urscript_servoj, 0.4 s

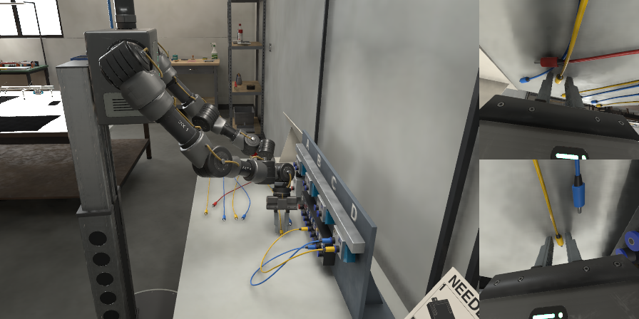R joints 33 -3 -38 45 11 -91 122, 542 -179 16, -8 -40 -91, 98 -19 0, 24. L joints 36 9 -45 39 13 -83 109, 572 357 16, -1 62 -79, -100 -3 0, 24. Torso joints 932. Base. Camera 222 -1265 731, 14 92 -37, 99 -15 0
servoj([0.5739, -0.0562, -0.6699, 0.7860, 0.1879, -1.5807, 2.1346]) # right
rq_move(200) # right
servoj([0.6253, 0.1517, -0.7874, 0.6806, 0.2307, -1.4492, 1.9024]) # left
rq_move(199) # left
set_torso([0.932])
set_base([0.000, 0.000, 0.0000])

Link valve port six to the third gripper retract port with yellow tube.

servoj([0.5751, -0.0574, -0.6683, 0.7831, 0.1896, -1.5810, 2.1364]) # right
rq_move(255) # right
servoj([0.6259, 0.1509, -0.7872, 0.6789, 0.2304, -1.4483, 1.9026]) # left
rq_move(255) # left
set_base([0.000, 0.000, -0.0003])
